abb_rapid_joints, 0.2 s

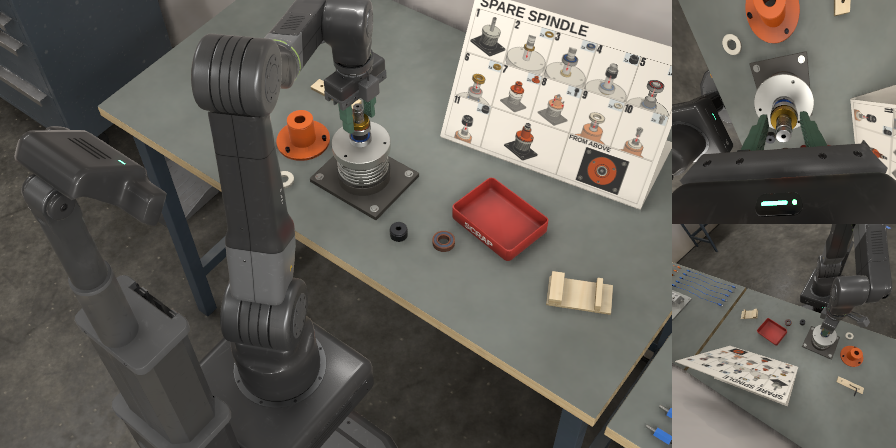R joints -26 19 90 0 71 122, 464 127 173, 0 0 -100, 99 -10 0, 45. Torso joints 421. Base. Camera -405 -671 1349, 43 45 -78, 64 -77 -9
MoveAbsJ [-26.4,19.3,90.1,-0.1,70.7,122.2], vmax, fine, tool0;
g_MoveTo 44.9;
Set_torso [421.0];
Set_base [0.0,0.0,0.0];

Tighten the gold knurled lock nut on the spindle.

MoveAbsJ [-26.5,19.3,90.1,-0.2,70.7,92.3], vmax, fine, tool0;
